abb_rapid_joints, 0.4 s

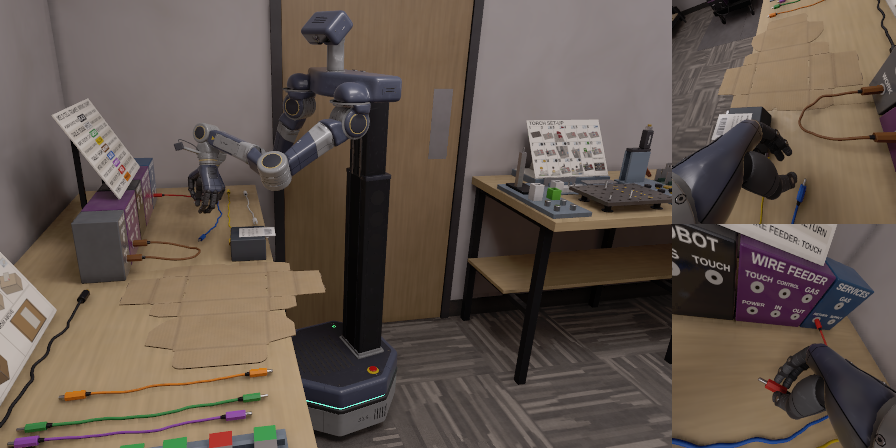R joints 55 30 -69 106 5 -94 69, 487 -244 84, 5 21 -98, 69 -72 -12, 9, tips 15 34 124, 24 58 125, 6 59 125, -10 42 56, -22 42 51. L joints 5 66 -66 71 43 -116 162, 540 48 144, 28 -27 -92, 22 -92 34, 23, tips 15 -27 125, 24 -65 125, 6 -66 126, -10 -40 66, -22 -39 59. Torso joints 652. Base. Camera 833 1633 667, -42 -84 -35, -90 44 2
T_ROB_R: MoveAbsJ [54.8,30.3,-69.2,105.9,5.4,-94.3,69.0], vmax, fine, tool0;
T_ROB_R: g_MoveTo 9.0;
T_ROB_R: Set_thumb [15.3,34.3,124.3];
T_ROB_R: Set_index [23.8,57.7,125.0];
T_ROB_R: Set_middle [5.7,59.0,125.2];
T_ROB_R: Set_ring [-10.4,42.4,56.1];
T_ROB_R: Set_little [-21.8,41.6,50.6];
T_ROB_L: MoveAbsJ [4.9,66.4,-66.3,71.3,42.7,-115.7,161.8], vmax, fine, tool0;
T_ROB_L: g_MoveTo 23.3;
T_ROB_L: Set_thumb [14.9,-27.4,124.7];
T_ROB_L: Set_index [23.5,-65.5,125.4];
T_ROB_L: Set_middle [5.9,-66.0,125.6];
T_ROB_L: Set_ring [-9.9,-40.3,65.7];
T_ROB_L: Set_little [-21.7,-38.9,59.4];
Set_torso [652.1];
Set_base [0.0,0.0,0.0];

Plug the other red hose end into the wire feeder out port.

T_ROB_R: MoveAbsJ [44.1,38.1,-51.0,89.9,10.3,-106.3,94.8], vmax, fine, tool0;
T_ROB_R: g_MoveTo 0.0;
T_ROB_R: Set_thumb [16.5,54.2,117.3];
T_ROB_R: Set_index [21.7,48.8,121.3];
T_ROB_R: Set_middle [5.4,49.5,120.9];
T_ROB_R: Set_ring [-10.6,42.6,55.9];
T_ROB_R: Set_little [-21.4,41.6,50.5];
T_ROB_L: MoveAbsJ [4.9,66.5,-66.3,71.4,42.8,-115.8,161.8], vmax, fine, tool0;
T_ROB_L: Set_thumb [15.0,-27.5,124.7];
T_ROB_L: Set_index [22.8,-66.3,125.4];
T_ROB_L: Set_middle [6.0,-65.9,125.6];
T_ROB_L: Set_ring [-10.0,-40.2,65.7];
T_ROB_L: Set_little [-20.8,-39.5,60.0];
